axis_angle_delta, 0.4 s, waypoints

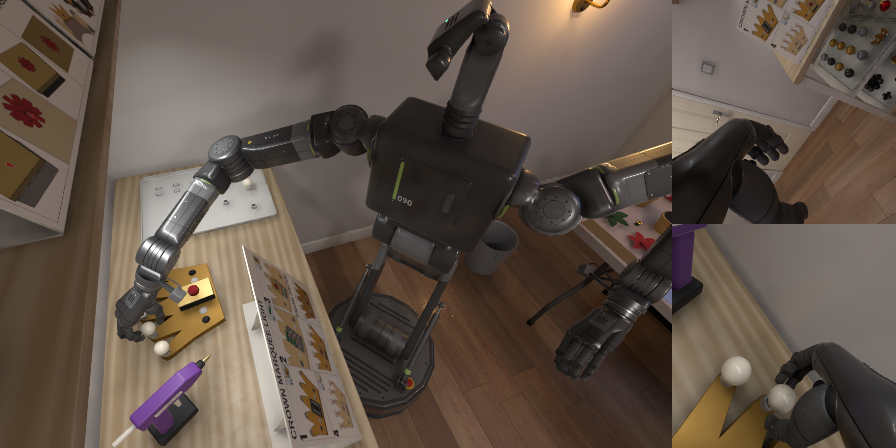R 551 -462 61, -1 0 -100, 98 -21 -1, 37, tips 15 21 124, 23 73 126, 6 73 125, -10 40 64, -22 40 58. L 113 434 162, 36 27 -89, -77 63 -11, 60, tips 15 -9 124, 21 -84 125, 4 -84 125, -12 -85 122, -27 -84 111. Base. Camera 632 90 896, -58 -31 -75, -53 85 5

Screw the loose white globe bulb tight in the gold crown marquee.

right position: 0.1 -0.1 0.2; rotation: 0.01 -0.01 1.00 31.0; gripper: 3.8; thumb: 0.0 0.0 0.0; index: 0.0 0.0 0.0; middle: 0.0 0.0 0.0; ring: 0.0 0.0 0.2; little: 0.0 0.0 0.1
left position: 0.0 0.0 0.0; rotation: -0.68 0.73 0.07 0.1; thumb: 0.0 0.0 0.0; index: 0.0 0.0 0.0; middle: 0.0 0.0 0.0; ring: 0.0 -0.1 0.0; little: -0.1 -0.3 -0.2
base: 0.0 0.0 0.0
